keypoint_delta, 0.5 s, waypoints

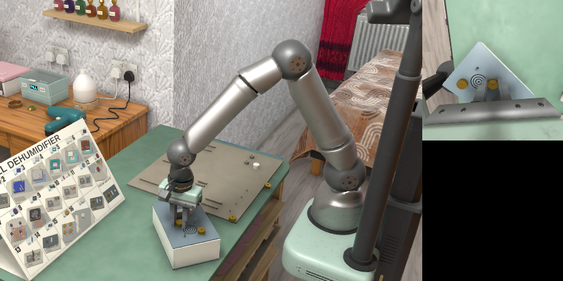R -50 823 1039, -1 100 -1, -94 -1 34, 22. Base. Camera 921, 2 47 88, 100 -5 0

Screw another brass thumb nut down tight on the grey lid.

R502499501467501483537501519 B500500500
